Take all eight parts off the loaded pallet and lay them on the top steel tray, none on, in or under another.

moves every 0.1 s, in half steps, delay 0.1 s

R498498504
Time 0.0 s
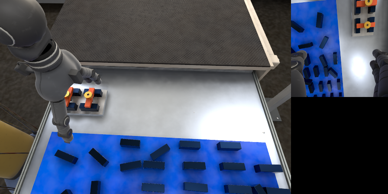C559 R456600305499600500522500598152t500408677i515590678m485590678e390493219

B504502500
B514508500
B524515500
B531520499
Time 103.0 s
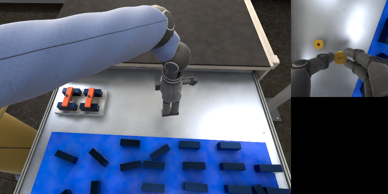C559 R521644326500600500506500400020t500478675i515519677m485521677e433523263

R498552501
R498560501
R498548501e516540500
R497534502e516542495
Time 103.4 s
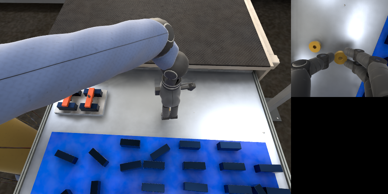C559 R521652326500600500506500400020t500478675i515519677m485521677e436529263

R497520502t500511496i500492497m500489496e514536496
R498508501t500504499i500497499m500496499e509524499
Rt500499500i500501500m500501500e505512504
R498498501t500498500i500502500m500502500
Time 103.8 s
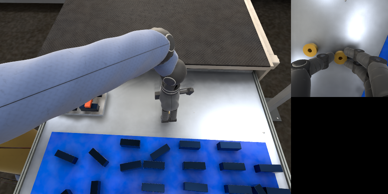C559 R521659326500600500506500400020t500477675i515519677m485521677e438534261

Rt500497500i500503500m500503500
Ri500503500
Rm500502500
Ri500503500m500502500
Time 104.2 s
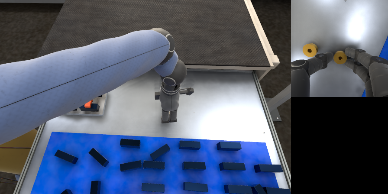C559 R521659326500600500506500400027t500474676i515522677m485524678e438534261

Rt500499500i500503500m500502500
Ri500503500
Rt500498501i500503501m500501500
hold
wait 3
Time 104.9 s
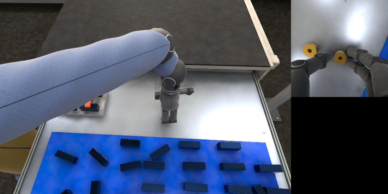C559 R521659326500600500506500400034t500471677i515527678m485527678e438534261

R497496502
hold
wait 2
R497464499500510500500
R492430502500520500500t500499500i500501500m500502500
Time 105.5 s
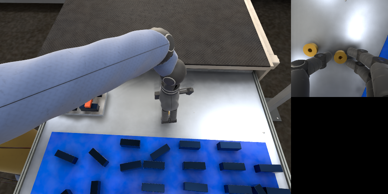C559 R521659326500600500506500400034t500471677i515527678m485527678e438534261

R471408505500536500500
R446408511500554500500m500501500
R416430514500562500500
R392464521499560503500
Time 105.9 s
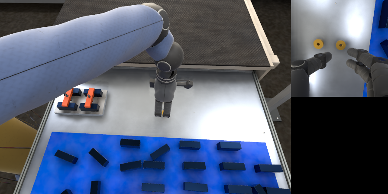C559 R515642328501600500479501402036t500470677i515528678m485528678e434525255

R381488523499560503500
R378498525499562503500
R376502526501562502500
R376502526502562503500e503518466
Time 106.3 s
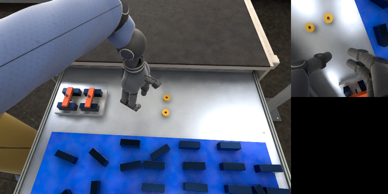C559 R491637332501600500438501422036t500470677i515528678m485528678e432523243

R373504525500562504500e504518475
R377504523500560504500e506520483
R379504527500560504500e502508492
R385502525499558503500e491476508
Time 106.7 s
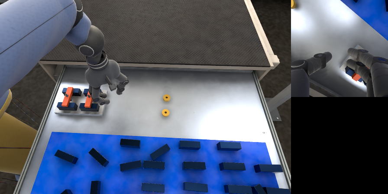C559 R464637337501600500409501458036t500470677i515528678m485528678e432526236

R396500521499560503500e480452517
R415500517500558504500e485466511
R449500511502538503500
R482502506
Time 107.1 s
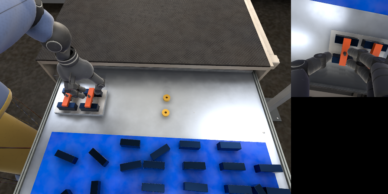C559 R443637341501600499400501502036t500470677i515528678m485528678e429518238

hold
hold
hold
R498498504
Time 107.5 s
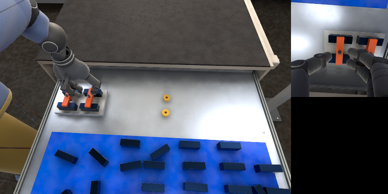C559 R441638341500600500400500508036t500470677i515528678m485528678e429519238

hold
R499500505
hold
hold
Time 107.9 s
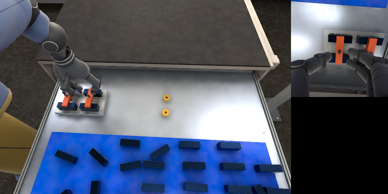C559 R441638341500600500400500507036t500470677i515528678m485528678e429519238

hold
R498522501t500502499i500499500m500499500
R501544502t500506498i500496499m500497499
R501548502t500502500i500499500m500499500
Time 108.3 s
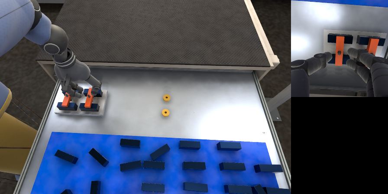C559 R441640341500600500400500507035t500470677i515528678m485528678e430520238

R499536503t500505499i500496499m500496499
R497522502t500503501i500494501m500494501
Rt500503501i500491501m500491501
Rt500503501i500496501m500496501
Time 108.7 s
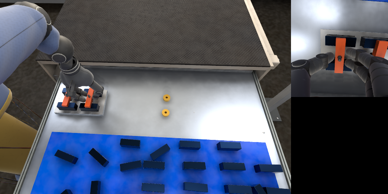C559 R441649341500600500400500507024t500476676i515523678m485523678e433526239

R499498503t500504500i500496500m500495500
Rt500505498i500495498m500495498
Rt500513494i500488495m500488495
Rt500520491i500483493m500483493
Rt500518492m500485494
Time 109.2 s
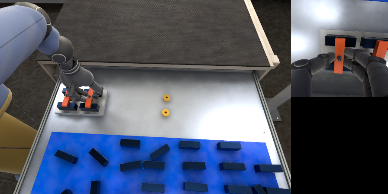C559 R441649341500600500400500507018t500479676i515519678m485519678e433526239

Rt500520491i500483493m500483493
R500496500i500482493
Rt500520491
Rt500521491m500482493
hold
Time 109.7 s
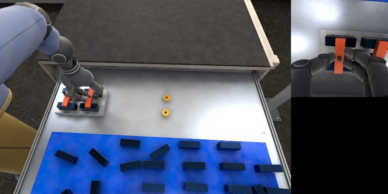C559 R441649341500600500400500507016t500480675i515518678m485519678e433526239

hold
R499474503
R499450503e485466497
R498438501
R503444501
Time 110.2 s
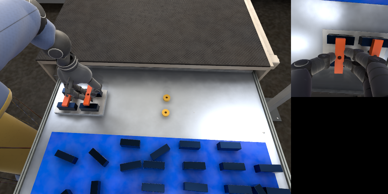C559 R441642341500600500400500507016t500480675i515518678m485519678e431523239

R523462496498500501500
R550480490t500520492
R577492481
R596496474e500506493
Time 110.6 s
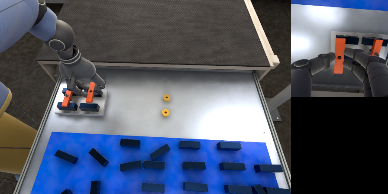C559 R449635339500600500400500507016t500480676i515518678m485519678e429518237

R606500471e502506499
R607502472t500519491i500483493m500483493e506510503
R609508473e511516510
R611516472e514522515
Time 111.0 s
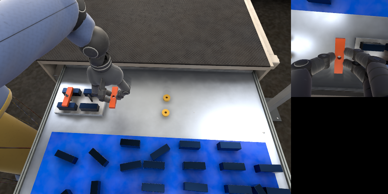C559 R472636333499600500400499507016t500480676i515518678m485518678e429520237

R608522471e517528520
R604524472e517528525
R590522475t500520491i500482493
R571518482
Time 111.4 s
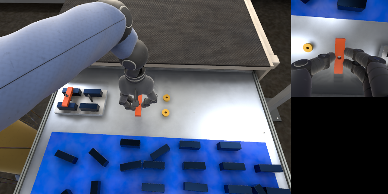C559 R496642326498600500400498507016t500480675i515518678m485518678e433525241

R537510492
R512500500
hold
R497496502498500497500
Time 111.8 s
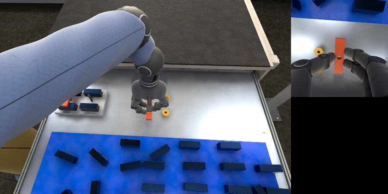C559 R503644324499600500400499507016t500480675i515518678m485518678e434528244

hold
hold
R498524504
R498550504
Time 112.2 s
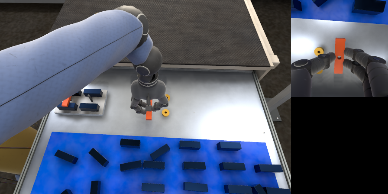C559 R503645324500600499400500507016t500480675i515518678m485518678e434527244

R498558501
R498548501
R498532504
R498522504t500515494i500486495m500487495
